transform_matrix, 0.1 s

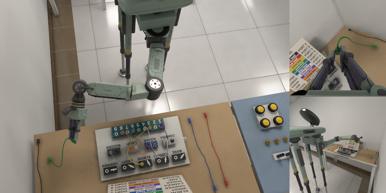R 703 -540 280, 80 -32 -51, -57 -66 -49, 13. Base. Camera 1084 -352 1533, -38 15 -92, 24 97 6
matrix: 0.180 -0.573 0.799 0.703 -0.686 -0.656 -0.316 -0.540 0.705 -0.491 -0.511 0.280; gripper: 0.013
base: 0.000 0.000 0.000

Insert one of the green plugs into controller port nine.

matrix: 0.348 -0.482 0.804 0.678 -0.568 -0.791 -0.228 -0.492 0.746 -0.377 -0.549 0.246; gripper: 0.000
